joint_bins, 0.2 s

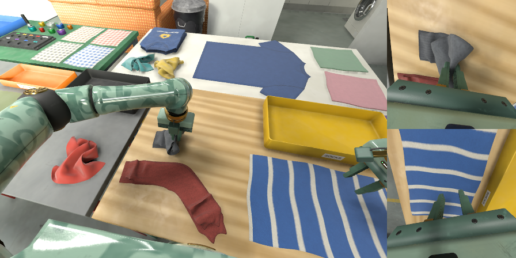R joints 73 82 -79 124 111 -99 -35, 353 -375 982, 0 0 -100, 95 31 0, 33. L joints 73 29 -86 95 103 -109 102, 463 135 907, 0 8 -100, 3 -100 -8, 11. Torso joints 375. Base. Head 10 52. Camera 127 13 1405, 61 11 -79, 17 -99 0

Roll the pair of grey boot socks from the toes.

128 128 128 128 128 128 128 76 121 146 142 140 126 146 112 0 128 128 128 128 128 128
